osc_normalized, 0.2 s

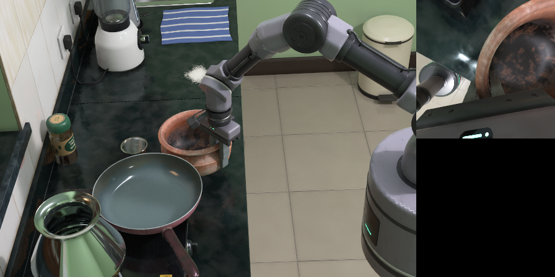R 525 -250 94, 3 -3 -100, 72 -69 5, 20. Camera 475 1176 1345, 4 -77 -63, -100 -1 -6

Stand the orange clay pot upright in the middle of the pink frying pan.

[-0.001, 0.002, 0.046, 0.000, 0.000, 0.000, 1.00]
